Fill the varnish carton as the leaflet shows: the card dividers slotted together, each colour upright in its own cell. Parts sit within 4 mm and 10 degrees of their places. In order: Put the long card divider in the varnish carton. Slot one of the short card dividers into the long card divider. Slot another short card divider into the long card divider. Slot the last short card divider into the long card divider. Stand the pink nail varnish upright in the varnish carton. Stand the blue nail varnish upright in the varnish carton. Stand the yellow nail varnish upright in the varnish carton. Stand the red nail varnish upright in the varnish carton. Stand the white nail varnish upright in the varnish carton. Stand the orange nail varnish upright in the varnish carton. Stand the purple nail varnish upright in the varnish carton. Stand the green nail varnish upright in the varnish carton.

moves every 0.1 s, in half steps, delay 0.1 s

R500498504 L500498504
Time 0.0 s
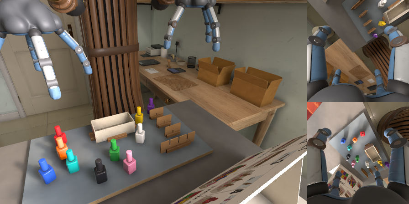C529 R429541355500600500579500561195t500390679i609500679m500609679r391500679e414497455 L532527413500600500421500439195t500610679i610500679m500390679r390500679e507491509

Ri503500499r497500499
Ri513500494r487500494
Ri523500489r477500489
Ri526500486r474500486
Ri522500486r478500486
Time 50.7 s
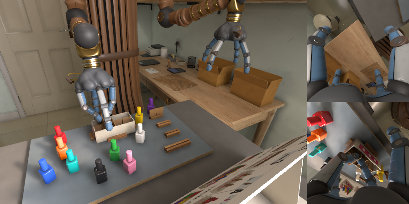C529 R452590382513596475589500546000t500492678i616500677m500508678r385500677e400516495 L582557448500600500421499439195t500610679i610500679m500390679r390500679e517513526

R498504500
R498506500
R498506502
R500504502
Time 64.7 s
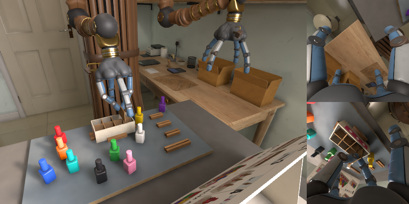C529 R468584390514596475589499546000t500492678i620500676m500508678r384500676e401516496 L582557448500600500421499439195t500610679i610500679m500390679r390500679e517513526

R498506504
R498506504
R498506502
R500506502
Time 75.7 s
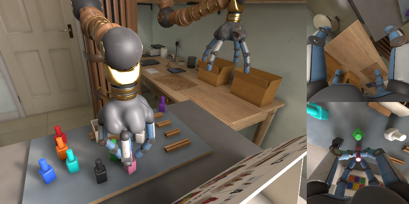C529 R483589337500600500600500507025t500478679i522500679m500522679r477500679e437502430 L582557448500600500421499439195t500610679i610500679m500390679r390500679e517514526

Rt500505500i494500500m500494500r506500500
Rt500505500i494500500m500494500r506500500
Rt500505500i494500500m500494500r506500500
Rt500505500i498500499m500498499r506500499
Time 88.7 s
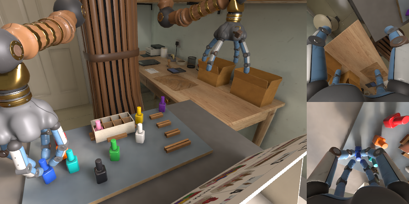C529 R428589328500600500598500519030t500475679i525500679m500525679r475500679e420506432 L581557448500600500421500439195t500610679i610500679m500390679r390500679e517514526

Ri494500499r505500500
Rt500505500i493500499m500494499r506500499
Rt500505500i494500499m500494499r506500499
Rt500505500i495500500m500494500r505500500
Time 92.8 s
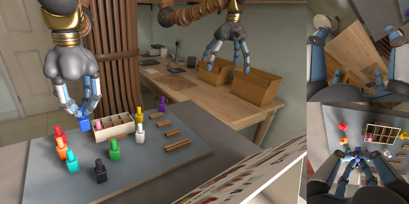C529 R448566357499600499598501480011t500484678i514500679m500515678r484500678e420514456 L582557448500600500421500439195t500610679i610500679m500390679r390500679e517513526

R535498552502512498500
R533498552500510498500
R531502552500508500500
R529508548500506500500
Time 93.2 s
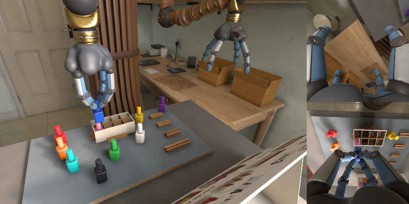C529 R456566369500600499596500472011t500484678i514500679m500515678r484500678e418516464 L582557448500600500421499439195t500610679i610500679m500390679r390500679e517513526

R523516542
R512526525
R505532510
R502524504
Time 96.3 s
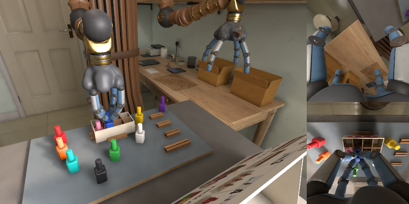C529 R460583376500600499595500470011t500484678i514500679m500515678r484500678e415517471 L582557448500600500421499439195t500610679i610500679m500390679r390500679e517513526

R498510502
R498508502
R500508502
R500508502
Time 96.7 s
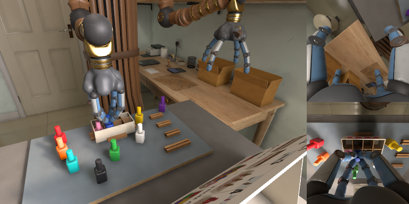C529 R460586376500600499595500470011t500484678i514500679m500515678r484500678e415517471 L582557448500600500421499439195t500610679i610500679m500390679r390500679e517513526

R500508502
R500508502
R500506500
hold
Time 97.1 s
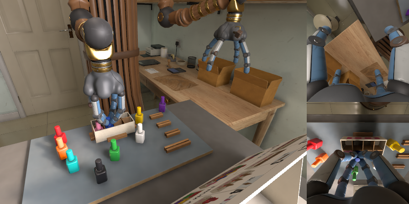C529 R460588376500600500595500470011t500484678i514500679m500515678r484500678e415517471 L582557448500600500421499439195t500610679i610500679m500390679r390500679e517513526

hold
hold
Rt500504498i492501496m501493496r507500497
Rt500499500i499500500m500499500r501500500
Ri501500500m500501500r499500500
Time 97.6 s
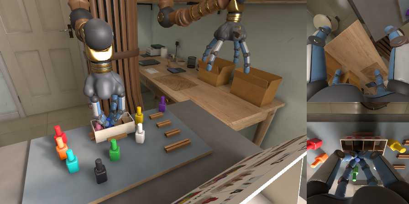C529 R460588376500600499595500470011t500484678i515500679m500515678r484500678e415517470 L582557448500600500421499439195t500610679i610500679m500390679r390500679e517513526

R500500502t500498500i502500500m500502500r498500500
Ri502500499m500502499r498500499
Rt500497499i502500499m500503499r497500499
Rt500498500i502500500m500502500
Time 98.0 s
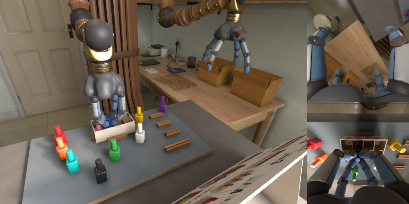C529 R460589376500600499595500470016t500482679i517500679m500517678r482500678e415517470 L582557448500600500421499439195t500610679i610500679m500390679r390500679e517513526

Ri502500500m500502500r499500500
Ri503500501
Ri502500500m500501500r500500501
Rt500499500m500501501r499500501
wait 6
R498494504
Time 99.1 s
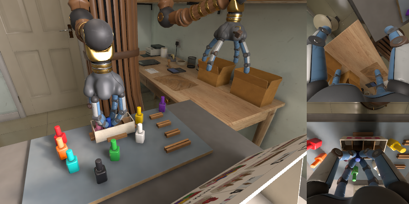C529 R460589376500600499595500470022t500479679i520500679m500520679r479500679e415517470 L582557448500600500421499439195t500610679i610500679m500390679r390500679e517513526

R498488504
R500482502
R500476502t500497500i504500500m500503500r497500500
R500474504t500496500i505500500m500505500r495500500
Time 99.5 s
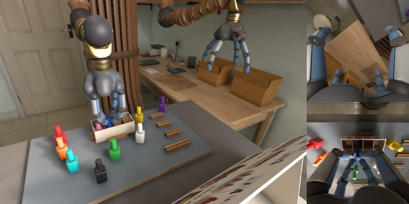C529 R460586376500600499595500470022t500479679i520500679m500520679r479500679e415517471 L582557448500600500421499439195t500610679i610500679m500390679r390500679e517513526

R502474506
R511470513500510500500
R523468521502520500500
R534480530502526500500
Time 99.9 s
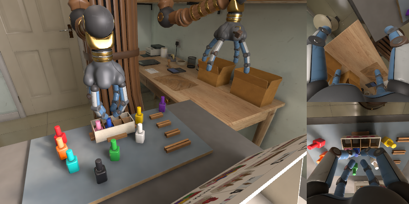C529 R462580378500600499594500465030t500475679i525500679m500525679r475500679e415517471 L582557448500600500421499439195t500610679i610500679m500390679r390500679e517513526

R540494535500532500500
R538502534500534500500
R536500532500534500500
R534500532500534498500
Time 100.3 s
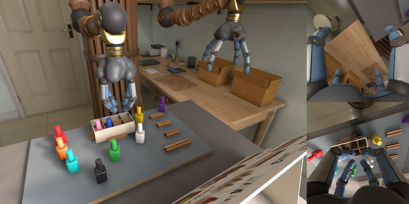C529 R470579384499600500582500443030t500475679i525500679m500525679r475500679e415517473 L582557448500600500421499439195t500610679i610500679m500390679r390500679e517513526

R534500532500534498500
R536498532500534500500
R538498532500534500500
R540502533500530498500
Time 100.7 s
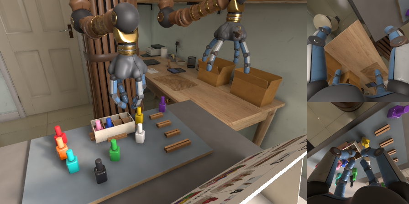C529 R478579391499600499564500423030t500475679i525500679m500525679r475500679e415517474 L582557448500600500421499439195t500610679i610500679m500390679r390500679e517513526

R538506532500526498500
R525512524500516500500
R507516510
R500512504
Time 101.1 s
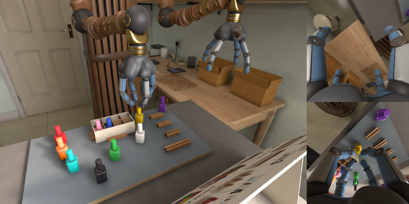C529 R485581397499600499551500414030t500475679i525500679m500525679r475500679e416517475 L582557448500600500421499439195t500610679i610500679m500390679r390500679e517513526

hold
hold
hold
R500504502
R500512502
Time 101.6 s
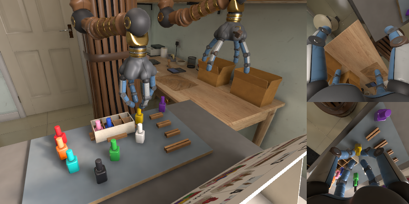C529 R485582397499600500551500414030t500475679i525500679m500525679r475500679e415517475 L582557448500600500421499439195t500610679i610500679m500390679r390500679e517513526

R500516502
R500516504
R500518504
R498518502
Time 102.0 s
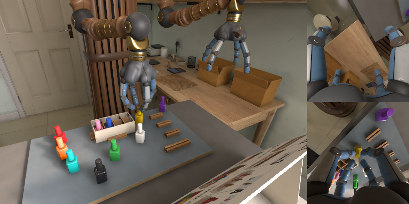C529 R485585397499600500551500414030t500475679i525500679m500525679r475500679e415517475 L582557448500600500421499439195t500610679i610500679m500390679r390500679e517513526

R498516502
R500514502
R500506502
hold
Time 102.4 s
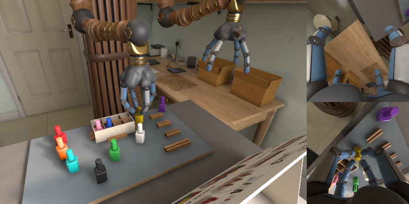C529 R485589397499600500551500414030t500475679i525500679m500525679r475500679e415517475 L582557448500600499421499439195t500610679i610500679m500390679r390500679e517513526

Rt500502500i498500500m500497500r503500500
Rt500504500i496500500m500494500r505500500
Rt500504500i496500500
Rt500504500i495500500m500494499r505500500
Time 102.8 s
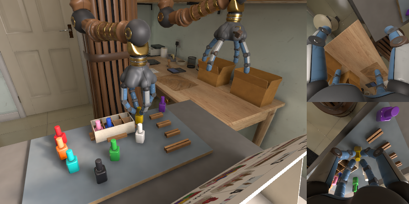C529 R485589397499600500551500414025t500478679i523500679m500522679r477500679e415517475 L582557448500600500421499439195t500610679i610500679m500390679r390500679e517513526

Rt500504500i495500500m500494499r505500500
Rt500504500i495500500m500494500r505500500
Rt500504500i495500500r505500500
Rt500505500i495500500m500495500r506500500
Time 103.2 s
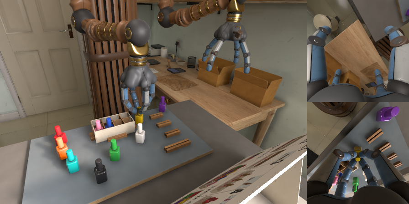C529 R485589397499600500551500414014t500482679i518500679m500516679r483500679e415517475 L582557448500600500421499439195t500610679i610500679m500390679r390500679e517513526

Rt500499500i497500500m500500499r501500500
Rt500504497i494500496m500493496r506500496
Rt500508495i489500493m500487492r512500492
Rt500511494i485500491m500483491r516500491
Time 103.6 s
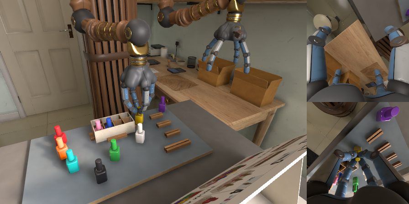C529 R485589397499600500551500414012t500483679i516500679m500515679r484500679e415517475 L582557448500600499421499439195t500610679i610500679m500390679r390500679e517513526

hold
Rr514500492
Rm500485492
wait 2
R498492502
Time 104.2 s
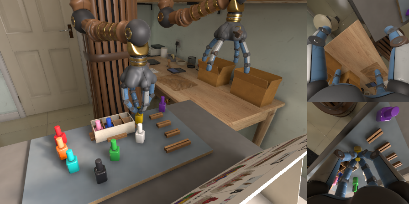C529 R485589397499600500551500414011t500484678i515499679m500514679r485500679e415517475 L582557448500600499421499439195t500610679i610500679m500390679r390500679e517513526

R500480502
R500466502
R502454502500498500500
R500444502500490500500
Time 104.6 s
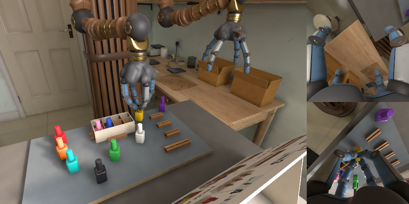C529 R486584397499600499551500414011t500484678i515499679m500514679r485500679e415517475 L582557448500600500421499439195t500610679i610500679m500390679r390500679e517513526

R500440502500480500500
R498440500502474500500
R492444498502470500500
R485458489500466500500
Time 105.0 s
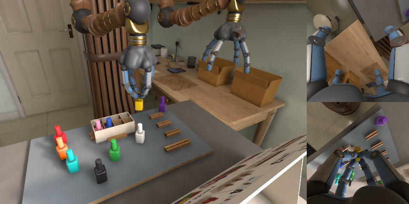C529 R485571397500600500564500424011t500484678i515499679m500514679r485500679e416517474 L582557448500600500421499439195t500610679i610500679m500390679r390500679e517513526

R475476480500466502500
R468488472500466502500
R464494468500466500500
R462498464500466500500
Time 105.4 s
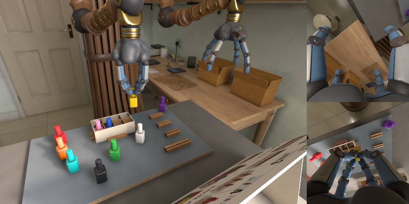C529 R480567392500600499582500443011t500484678i515499679m500514679r485500679e416517473 L582557448500600499421499439195t500610679i610500679m500390679r390500679e517513526

R458500461500466502500
R456500461500470502500
R458504463500474500500
R472520474500484500500
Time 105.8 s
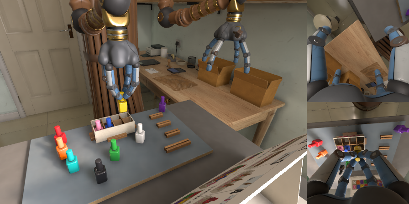C529 R471567383500600500594500465011t500484678i515499679m500514679r485500679e417517471 L582557448500600499421499439195t500610679i610500679m500390679r390500679e517513526

R485536485
R492532494
R498520500498500500500
hold
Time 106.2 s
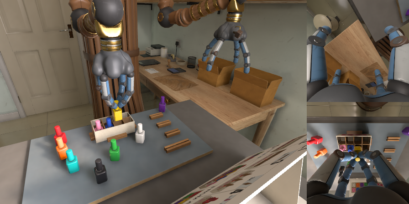C529 R468574380500600500595500470011t500484678i515499679m500514679r485500679e416517470 L582557448500600500421499439195t500610679i610500679m500390679r390500679e517513526

R500500504
hold
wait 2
R502500502
R502502502500504500500
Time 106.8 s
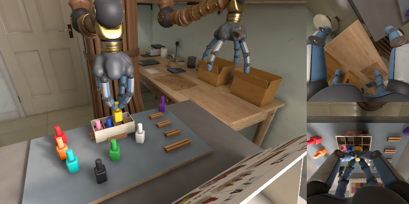C529 R468574380500600500595500470011t500484678i515499679m500514679r485500679e416517470 L582557448500600500421499439195t500610679i610500679m500390679r390500679e517513526

R502504502
R500504502
R500504502
R500506502
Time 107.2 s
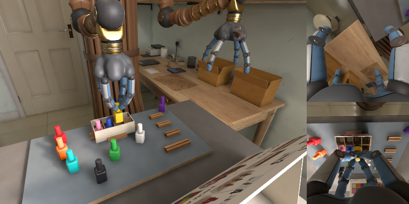C529 R468575380500600500595500468011t500484678i515499679m500514679r485500679e416517470 L582557448500600500421499439195t500610679i610500679m500390679r390500679e517513526

R500506504
R500504504
R500504502
R500508502
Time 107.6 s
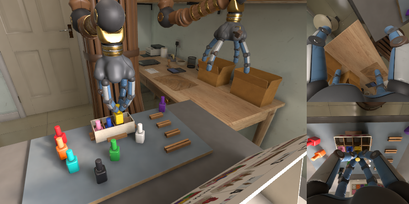C529 R468577380500600500595500468011t500484678i515499679m500514679r485500679e416517470 L582557448500600500421499439195t500610679i610500679m500390679r390500679e517513526

R498508502
R498508502
R500510502
R500510502
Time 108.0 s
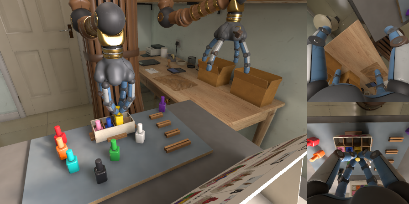C529 R468579380500600500595500468011t500484678i515499679m500514679r485500679e416517470 L582557448500600500421499439195t500610679i610500679m500390679r390500679e517513526

R500510504
R498508502
R498508502
R500508502
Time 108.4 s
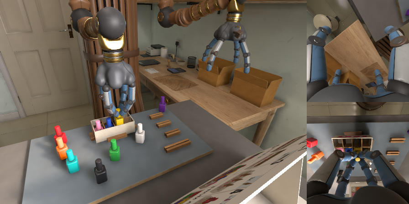C529 R468582380500600500595500468011t500484678i515499679m500514679r485500679e416517470 L582557448500600500421499439195t500610679i610500679m500390679r390500679e517513526

R500510502
R500510502
R500508502
R500508502
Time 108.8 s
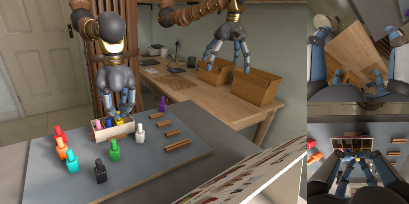C529 R468584380500600500595500468011t500484678i515499679m500514679r485500679e416517470 L582557448500600500421499439195t500610679i610500679m500390679r390500679e517513526

R500510502
R500510502
R500508504
R500506504
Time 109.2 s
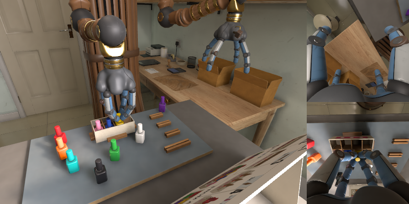C529 R469587380500600500595500468011t500484678i515499679m500514679r485500679e416517470 L582557448500600500421499439195t500610679i610500679m500390679r390500679e517513526

R498506502
R498506502
hold
R500500502
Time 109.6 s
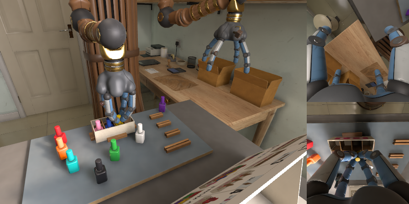C529 R468589380500600500595500468010t500484678i515499679m500514679r485500679e416517471 L582557448500600500421499439195t500610679i610500679m500390679r390500679e517513526

R500498502
hold
hold
hold
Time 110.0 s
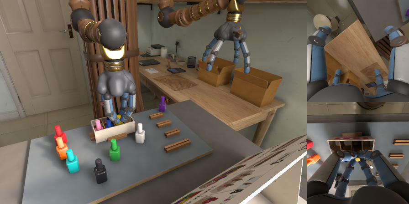C529 R469588380500600500595500468010t500484678i515499679m500514679r485500679e416517471 L582557448500600500421499439195t500610679i610500679m500390679r390500679e517513526

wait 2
Rt500505498i493500496m500493496r507500496
R500500502t500500499i499500500m500499500r501500500
Rt500499500i501500500m500501500r499500500
Rt500498500i502500500m500502500r498500500
Ri502500499m500502499r498500499
Rt500498500i503500500m500503500r497500500
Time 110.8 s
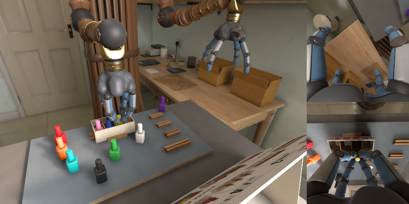C529 R469588380500600500595500468014t500482679i517499679m500516679r483499679e416517471 L582557448500600500421499439195t500610679i610500679m500390679r390500679e517513526

Rt500498500
Ri502500500r498500500
Rm500503500r498500500
R498498502i501501500
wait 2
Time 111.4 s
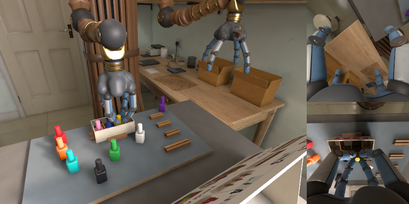C529 R469589380500600500595500468021t500479679i520500679m500520679r480499679e416517471 L582557448500600500421499439195t500610679i610500679m500390679r390500679e517513526

Rr500501500
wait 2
R500492502
R500486502
R500482502
R498478502t500497500i503500500m500503500r497500500
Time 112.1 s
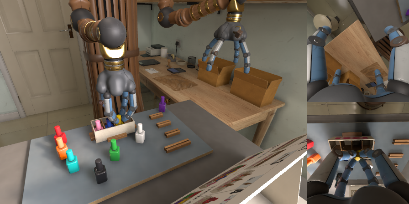C529 R469587380500600500595500468022t500479679i520500679m500521679r479500679e416517471 L582557448500600500421499439195t500610679i610500679m500390679r390500679e517513526

R498480502t500495500i505500500m500505500r495500500
R498480502t500496500
R492474500500502500500
R480468497500504500500r499500500
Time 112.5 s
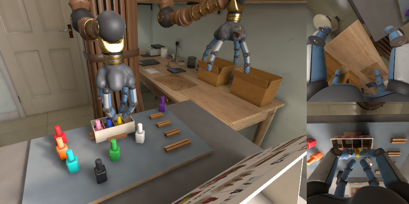C529 R468583380500600500595500468029t500475679i524500678m500524679r476500679e416517471 L582557448500600500421499439195t500610679i610500679m500390679r390500679e517513526

R464478492500508500500
R453494487500510500500
R447498485500512500500
R447498483500514500500
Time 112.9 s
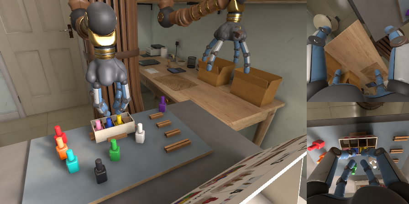C529 R461579378500600500593500463031t500475679i525500679m500525679r475500679e415517472 L582557448500600499421499439195t500610679i610500679m500390679r390500679e517513526

R449498483500516500500
R449498483500516502500
R447498483500516502500
R447498483500516500500
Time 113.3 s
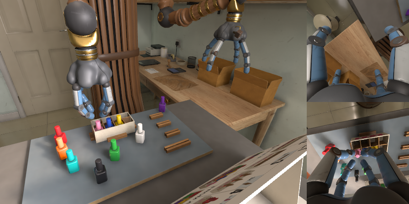C529 R450579374500600500588500453031t500475679i525500679m500525679r475500679e413517472 L582557448500600500421499439195t500610679i610500679m500390679r390500679e517513526

R447498483500516500500
R447498485498516500500
R445496485498516502500
R445496485500514502500
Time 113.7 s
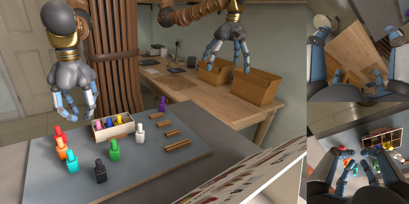C529 R438579369500600500581500442031t500475679i525500679m500525679r475500679e413517471 L582557448500600500421499439195t500610679i610500679m500390679r390500679e517513526

R445496483500512500500
R447500483500512500500
R453506485
R463510488500504502500
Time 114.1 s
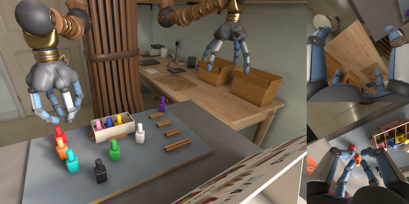C529 R426578365500600500575500434031t500475679i525500679m500525679r475500679e412517469 L582557448500600500421499439195t500610679i610500679m500390679r390500679e517513526

R478512495
R492512501498502500500
R498508504
hold
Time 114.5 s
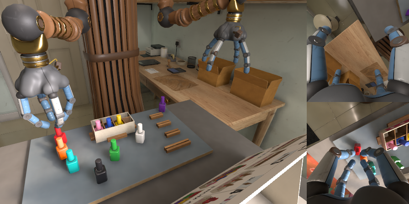C529 R420582363500600500574500432031t500475679i525500679m500525679r475500679e412517468 L582557448500600500421499439195t500610679i610500679m500390679r390500679e517513526

hold
R500504504
R500510504
R500514504
